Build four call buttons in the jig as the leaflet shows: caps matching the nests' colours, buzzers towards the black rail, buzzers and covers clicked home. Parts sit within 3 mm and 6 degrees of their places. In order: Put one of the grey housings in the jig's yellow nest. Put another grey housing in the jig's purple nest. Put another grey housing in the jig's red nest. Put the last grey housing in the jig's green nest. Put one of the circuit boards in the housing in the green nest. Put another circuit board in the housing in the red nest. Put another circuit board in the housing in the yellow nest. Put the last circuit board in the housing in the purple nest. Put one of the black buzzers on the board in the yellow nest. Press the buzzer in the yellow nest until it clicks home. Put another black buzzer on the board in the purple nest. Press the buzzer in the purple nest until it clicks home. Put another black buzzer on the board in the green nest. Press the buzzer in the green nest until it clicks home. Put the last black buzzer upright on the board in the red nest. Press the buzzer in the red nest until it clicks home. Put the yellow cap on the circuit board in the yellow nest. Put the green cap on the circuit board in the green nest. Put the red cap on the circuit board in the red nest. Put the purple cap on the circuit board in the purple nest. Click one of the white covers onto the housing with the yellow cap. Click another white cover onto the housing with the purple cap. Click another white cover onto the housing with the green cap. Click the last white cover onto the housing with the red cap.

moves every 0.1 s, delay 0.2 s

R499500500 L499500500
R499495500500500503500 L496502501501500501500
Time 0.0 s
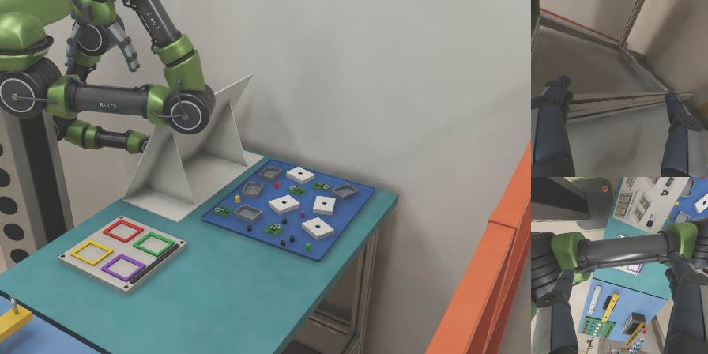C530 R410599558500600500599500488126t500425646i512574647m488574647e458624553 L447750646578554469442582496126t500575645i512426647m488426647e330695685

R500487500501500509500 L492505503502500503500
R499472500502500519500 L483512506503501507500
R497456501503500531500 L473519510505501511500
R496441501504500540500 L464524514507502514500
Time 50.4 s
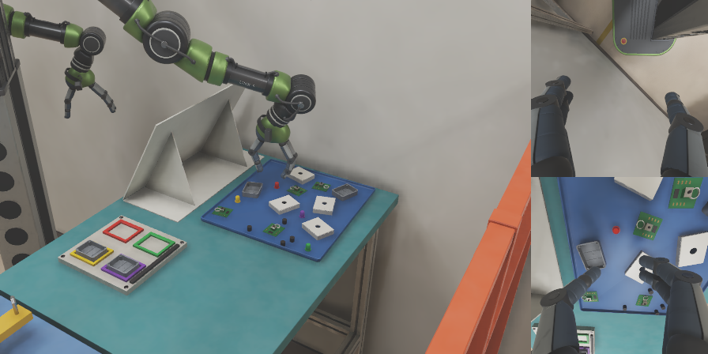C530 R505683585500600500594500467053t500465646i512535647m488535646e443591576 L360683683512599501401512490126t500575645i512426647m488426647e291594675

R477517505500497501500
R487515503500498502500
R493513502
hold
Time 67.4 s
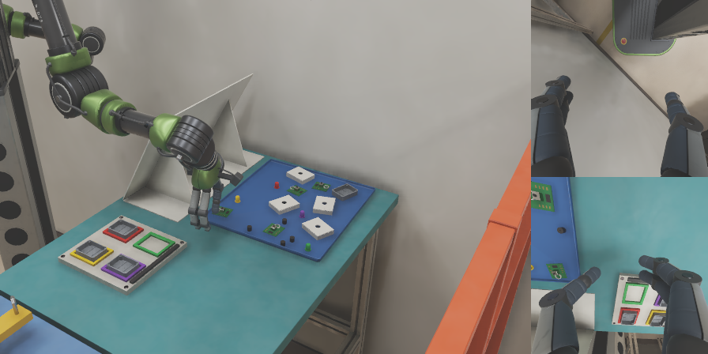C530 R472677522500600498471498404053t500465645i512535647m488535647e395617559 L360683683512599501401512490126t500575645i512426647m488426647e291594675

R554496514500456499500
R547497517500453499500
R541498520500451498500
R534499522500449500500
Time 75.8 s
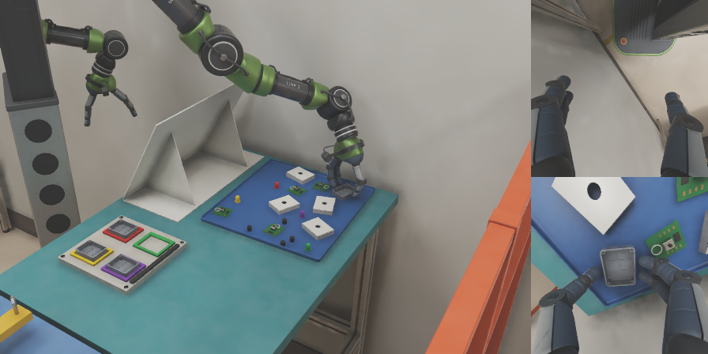C530 R557698586500600500443500582053t500465645i512535647m488535647e474599582 L379683671512599504405512470126t500575645i512426647m488426647e313594649

hold
Rt500504500i500496500m500496500
Rt500505500i500495500m500495500
Ri500495500m500495500
Rt500504500i500495500m500495500
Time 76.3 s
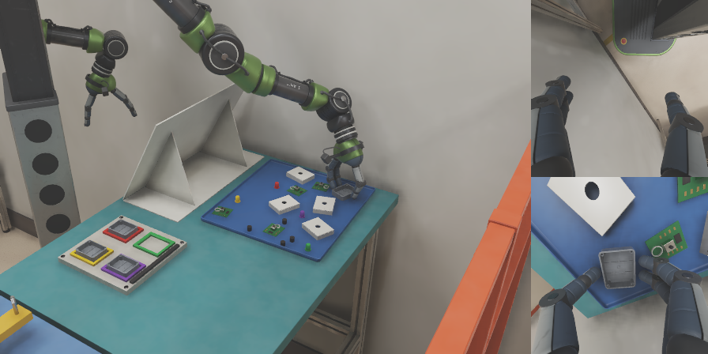C530 R557698586500600501443500582052t500465645i512534647m488534647e474599582 L379683671512599504405512470126t500575645i512426647m488426647e313594649

Rt500501500i500499500m500499500
Rt500504499i500497499m500497499
Rt500508499i500495499m500495499
Rt500509498i500494498m500494498
Ri500493499m500493499
hold
Rt500508498
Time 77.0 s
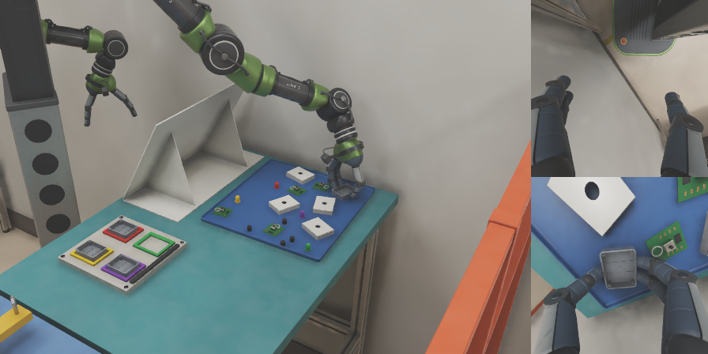C530 R557698586500600500443500582042t500471645i512530646m488530646e474599582 L379683671512599504405512470126t500575645i512426647m488426647e313594649

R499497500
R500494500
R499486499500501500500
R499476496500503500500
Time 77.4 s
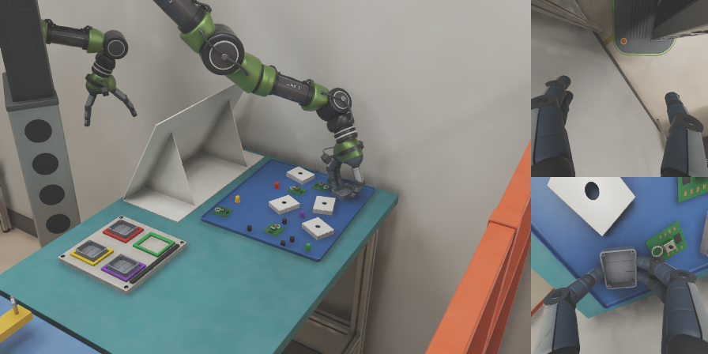C530 R557698586500600501443500582042t500471645i512530647m488530647e474599582 L379683671512599504405512470126t500575645i512426647m488426647e313594649

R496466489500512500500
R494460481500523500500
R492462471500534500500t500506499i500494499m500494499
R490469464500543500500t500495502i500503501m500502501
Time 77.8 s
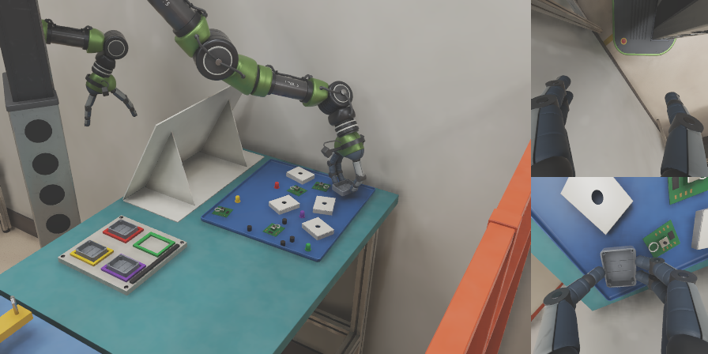C530 R557692584500600500446500584036t500474644i512527646m488527646e470603580 L379683671512599504405512470126t500575645i512426647m488426647e313594649

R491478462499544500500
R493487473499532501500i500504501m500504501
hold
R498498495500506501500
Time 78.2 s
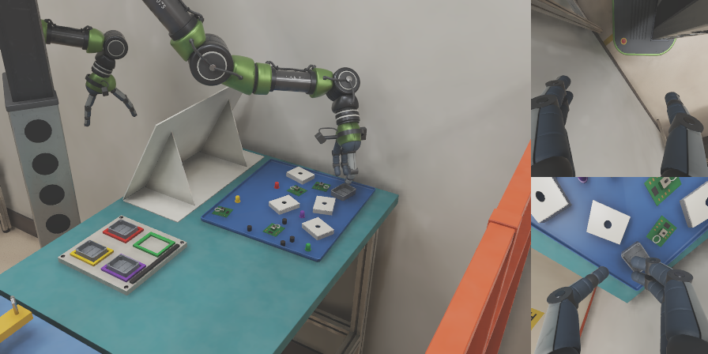C530 R554681574501600501486499599033t500475645i512525646m488525646e469604577 L379683671512599504405512470126t500575645i512426647m488426647e313594649

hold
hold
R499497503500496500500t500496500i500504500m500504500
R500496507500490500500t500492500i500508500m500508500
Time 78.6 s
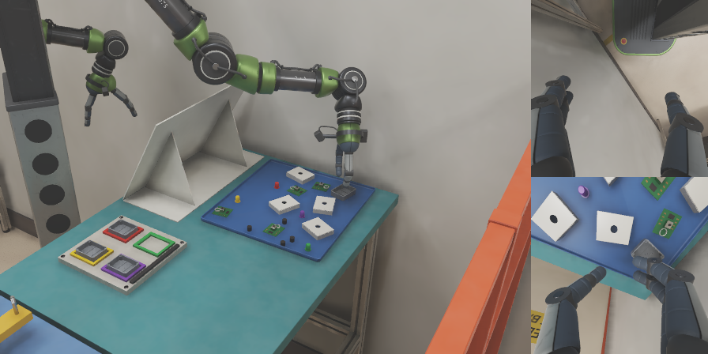C530 R553680571500600500501500600037t500472645i512527647m488527647e470603576 L379683671512599504405512470126t500575645i512426647m488426647e313594649

R501497514500479500500
R502500520500470500500t500495500
R503505526500462499500
R504510528500459499500
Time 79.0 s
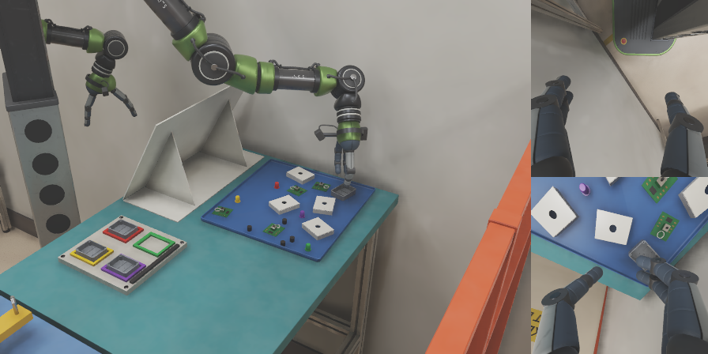C530 R554679573499600500487500599050t500466645i512533647m488533647e468604577 L379683671512599504405512470126t500575645i512426647m488426647e313594649

R503518526500461499500
R503522523500467499500
R501526516500476499500
R500527511500484500500
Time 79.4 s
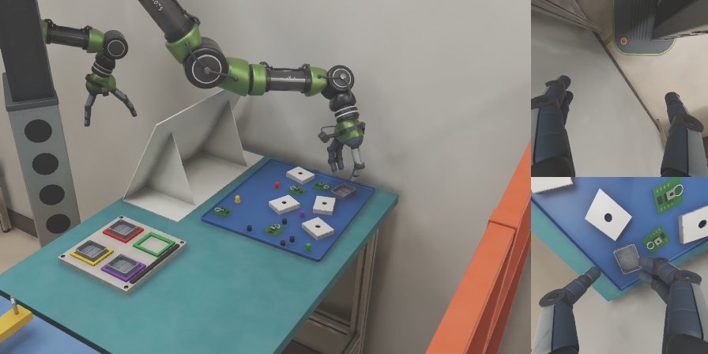C530 R555682581500600500449500586053t500465645i512534647m488534647e464606578 L379683671512599504405512470126t500575645i512426647m488426647e313594649

R500522506500491500500
R500516503
R499509501
hold
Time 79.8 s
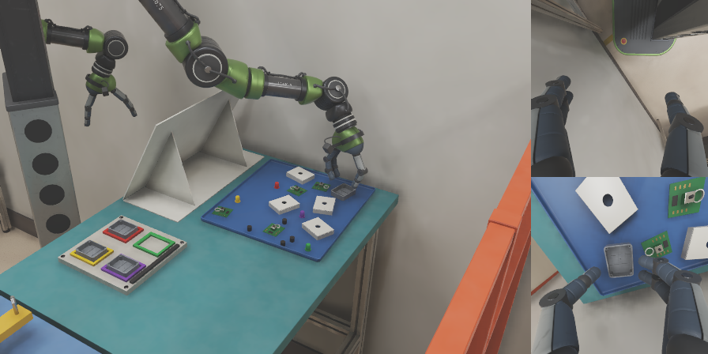C530 R556691586499600500431500572053t500465645i512534647m488534647e465606579 L379683671512599504405512470126t500575645i512426647m488426647e313594649

hold
hold
hold
hold
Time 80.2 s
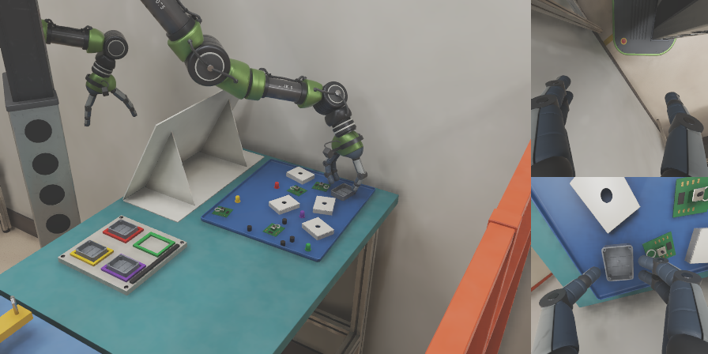C530 R556693586500600500430500572053t500465645i512534647m488534647e466605580 L379683671512599504405512470126t500575645i512426647m488426647e313594649

hold
R499506499
R499513499
R499515499
R499512500
R499506500501500499500
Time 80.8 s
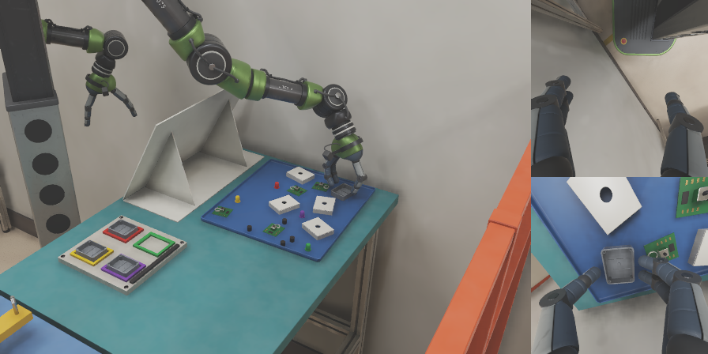C530 R556697586499600500430500572053t500465645i512534647m488534647e468604580 L379683671512599504405512470126t500575645i512426647m488426647e313594649

hold
R498501500
hold
hold
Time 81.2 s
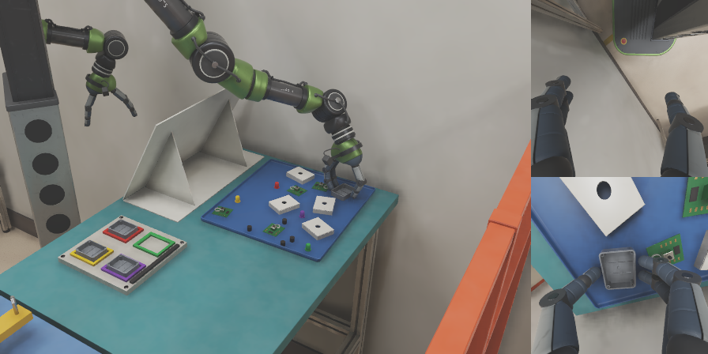C530 R556699586500600500430500572053t500465645i512534647m488534647e468604580 L379683671512599504405512470126t500575645i512426647m488426647e313594649

hold
Rt500505500i500495500m500495500
hold
Ri500495500m500495500
Rt500501500i500499500m500499500
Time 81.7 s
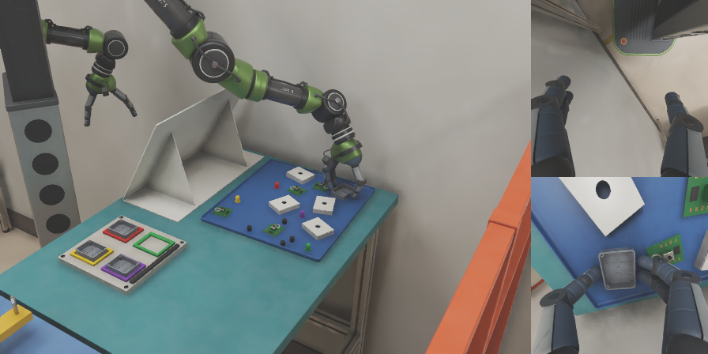C530 R556699586500600500430500572049t500466645i512532647m488532647e468603580 L379683671512599504405512470126t500575645i512426647m488426647e313594649

Rt500504499i500497499m500497499
Rt500508498i500495499m500495499
Rt500509498i500494499m500494499
Ri500494499m500494499
Ri500493499m500493499
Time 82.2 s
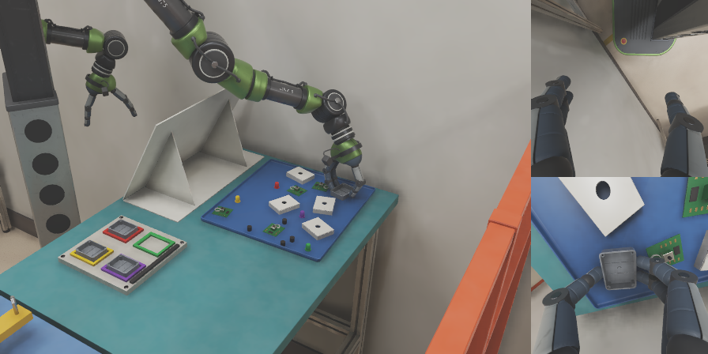C530 R556699586500600500430500572042t500470645i512530646m488530646e468604580 L379683671512599504405512470126t500575645i512426647m488426647e313594649

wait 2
R499498499
R499496500
R499494500
R499489500
R499481499500501500500
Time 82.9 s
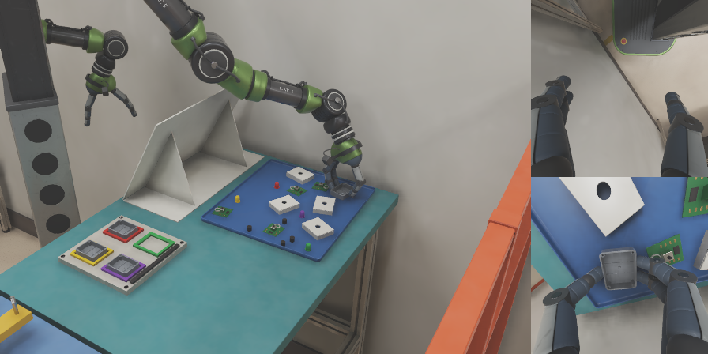C530 R556698586500600501430500572042t500470645i512529646m488529646e468604580 L379683671512599504405512470126t500575645i512426647m488426647e313594649

R497472496500507500500
R494465492500519500500
R491465486500532500500
R488470481500543500500
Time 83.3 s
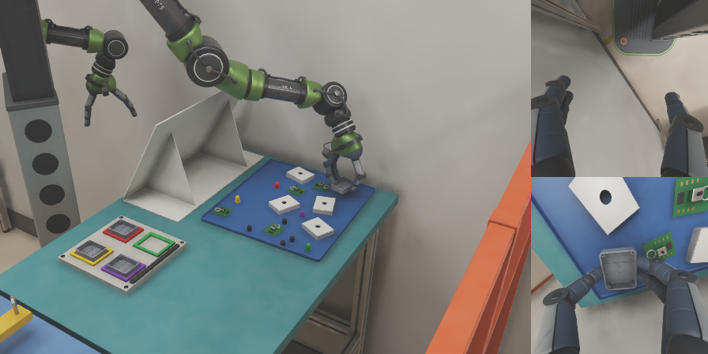C530 R555692585500600500433500574042t500470645i512529646m488529646e465606579 L379683671512599504405512470126t500575645i512426647m488426647e313594649

R486478478500550501500
R486483476500554501500
R485489475499556501500
R485492475499556501500
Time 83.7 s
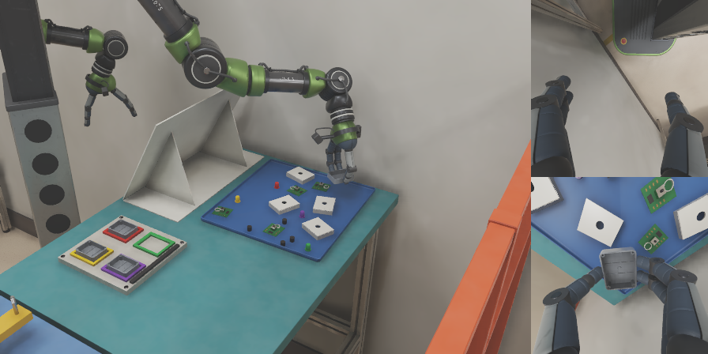C530 R552683580501600501475499597042t500470645i512529646m488529646e464606578 L379683671512599504405512470126t500575645i512426647m488426647e313594649

R485496476499555501500
R485498477500552501500
R486501479500547501500
R488503481500541501500
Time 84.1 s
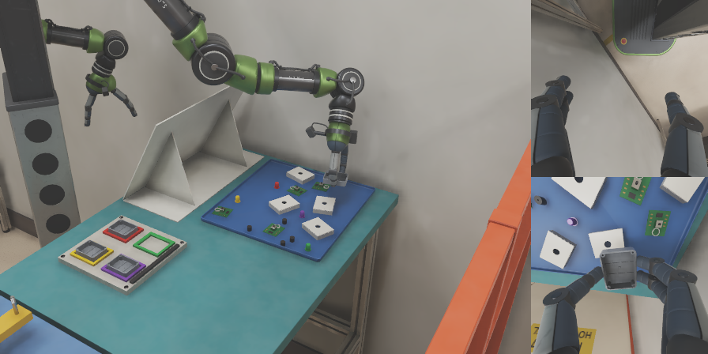C530 R547680572501600500537499593042t500470645i512529646m488529646e470603576 L379683671512599504405512470126t500575645i512426647m488426647e313594649

R490505484500535501500
R491507487500528501500
R494507491500521500500
R495507494500513500500
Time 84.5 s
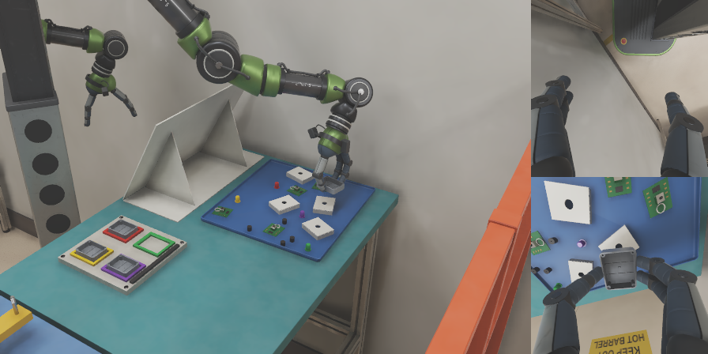C530 R543682566500600500575500566042t500470645i512529646m488529646e474601572 L379683671512599504405512470126t500575645i512426647m488426647e313594649

R496506497500507500500
hold
hold
hold
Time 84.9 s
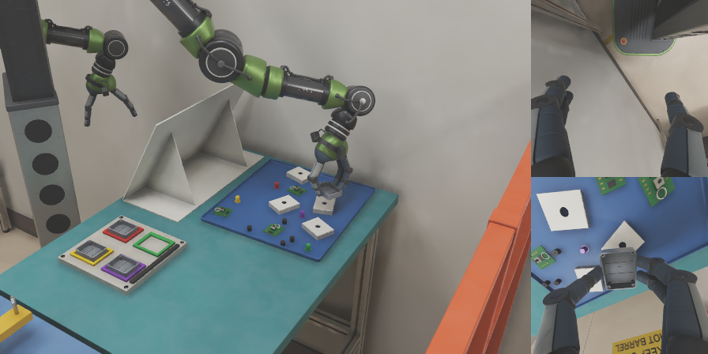C530 R542684564500600500584500554042t500470645i512529646m488529646e475599570 L379683671512599504405512470126t500575645i512426647m488426647e313594649

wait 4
R499499500 B500501495
B501502482
B502504464
B503506448
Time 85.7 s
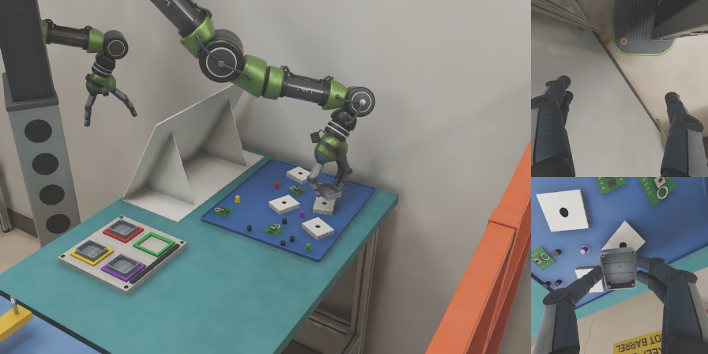C530 R542685563500600500585500553042t500470645i512529646m488529646e475599570 L379683671512599504405512470126t500575645i512426647m488426647e313594650

B503508440
B503508440
B502507449
B501504465
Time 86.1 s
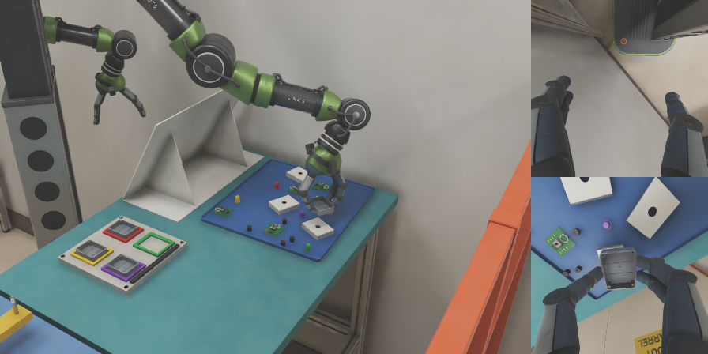C530 R534685544500600500591500542042t500470645i512529646m488529646e469599559 L388683673512599502402512483126t500575645i512426647m488426647e319594660

B501502484
hold
hold
hold
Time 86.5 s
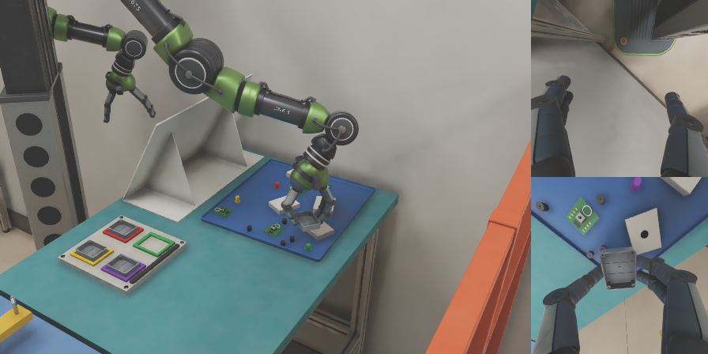C530 R526685530500600500595500532042t500470645i512529646m488529646e463599552 L394683674512599501401512494126t500575645i512426647m488426647e324594669

hold
hold
R500495497500503500500
R502492493500508500500
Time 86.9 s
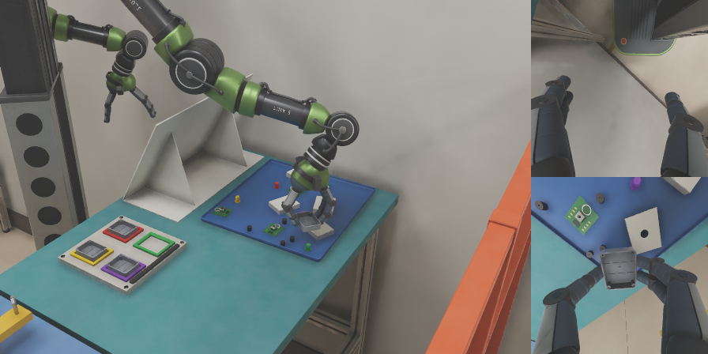C530 R526685530500600500595500532042t500470645i512529646m488529646e463599552 L394683674512599501401512494126t500575645i512426647m488426647e324594669

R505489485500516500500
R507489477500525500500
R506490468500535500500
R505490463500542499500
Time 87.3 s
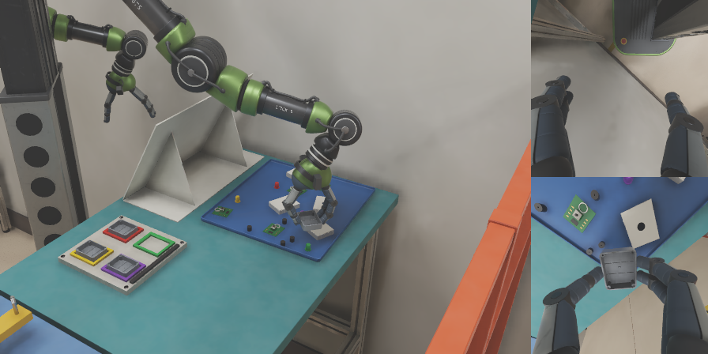C530 R527683527500600500598500521042t500470645i512529646m488529646e465598550 L394683674512599501401512494126t500575645i512426647m488426647e324594668

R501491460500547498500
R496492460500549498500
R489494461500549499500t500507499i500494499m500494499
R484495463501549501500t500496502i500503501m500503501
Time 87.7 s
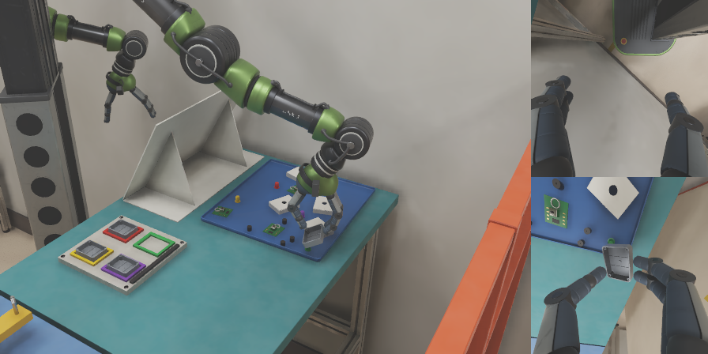C530 R529680515501600500597499474033t500475644i512525646m488525646e471589540 L394683674512599501401512494126t500575645i512426647m488426647e324594668

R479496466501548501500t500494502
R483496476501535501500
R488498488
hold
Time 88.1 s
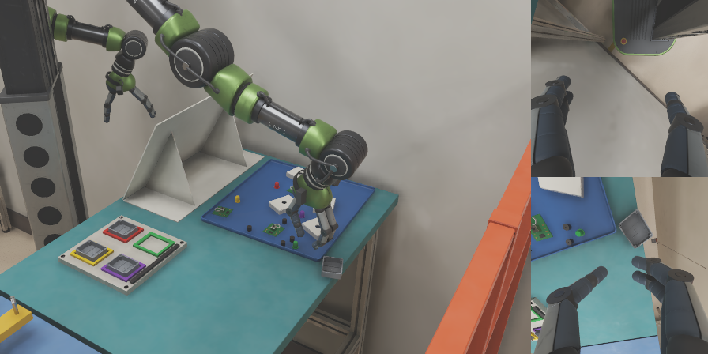C530 R524678503500600500568499427036t500473645i512526646m488526646e468587530 L394683674512599501401512494126t500575645i512426647m488426647e324594668

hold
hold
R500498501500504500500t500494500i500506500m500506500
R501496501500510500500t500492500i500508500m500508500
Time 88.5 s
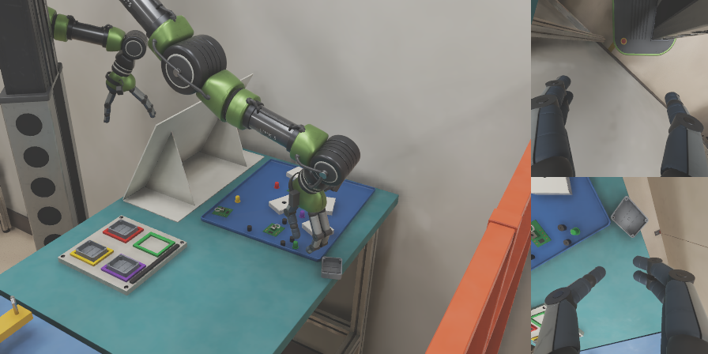C530 R522678501500600500561500420038t500472645i512527647m488527646e464590528 L394683674512599501401512494126t500575645i512426647m488426647e324594668

R504495502500520500500
R506496503500530500500t500497500
R509497503500541500500t500499500
R510499504500548499500
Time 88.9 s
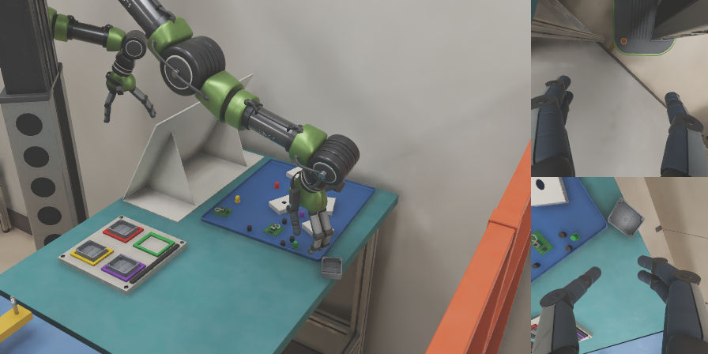C530 R524677501500600500545500411053t500464645i512534647m488534646e463591528 L394683674512599501401512494126t500575645i512426647m488426647e324594668

R511501505500553499500
R511502505500554499500
R511503505500555499500
R512504505500555499500
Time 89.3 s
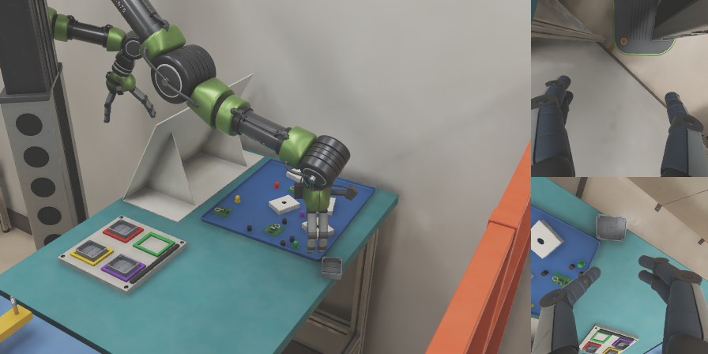C530 R527678502500600500497500400053t500464645i512534647m488534646e459595529 L394683674512599501401512494126t500575645i512426647m488426647e324594668

R512506505500556499500
R512507505500555499500
R512510506500555499500
R512511505499553499500
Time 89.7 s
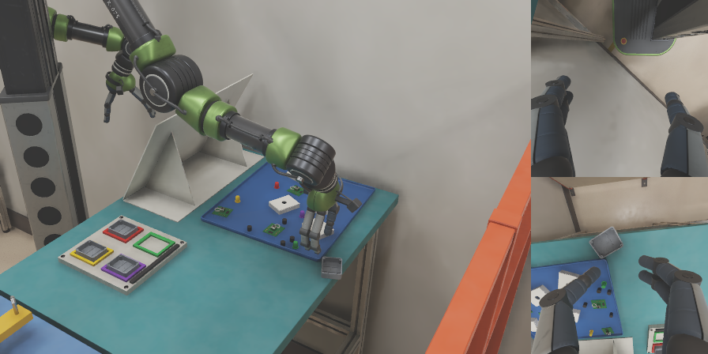C530 R532680503499600500432500426053t500464645i512534647m488534646e450604536 L394683674512599501401512494126t500575645i512426647m488426647e324594668

R511513505499550499500
R510515504499546499500
R509517504499540499500
R508519503499534499500
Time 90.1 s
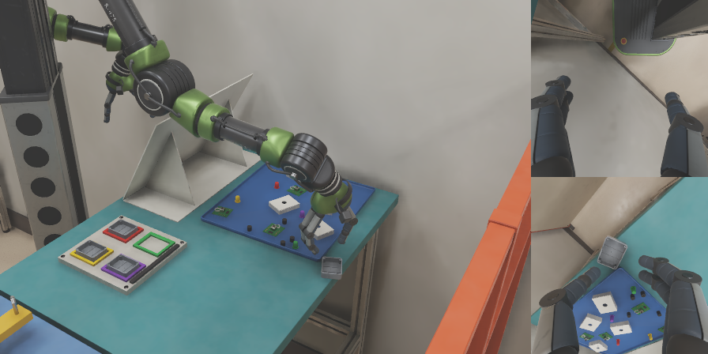C530 R536684505499600501403499476053t500464645i512534647m488534646e446608541 L394683674512599501401512494126t500575645i512426647m488426647e324594669

R506520502499526499500
R504519502499518499500
R502516502499511500500
R500513501499506500500
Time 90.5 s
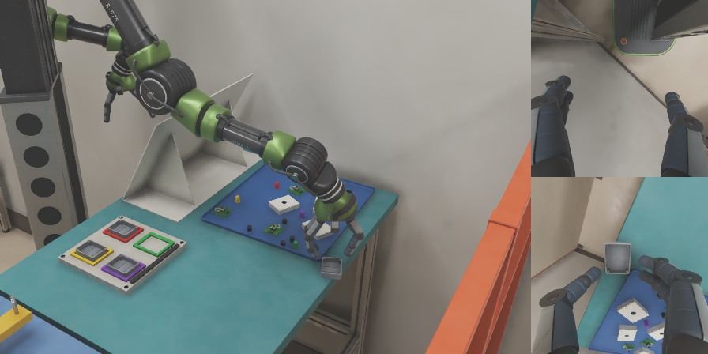C530 R538690505500600501400500507053t500464645i512534647m488534646e447608543 L394683674512599501401512494126t500575645i512426647m488426647e324594668

hold
hold
hold
hold
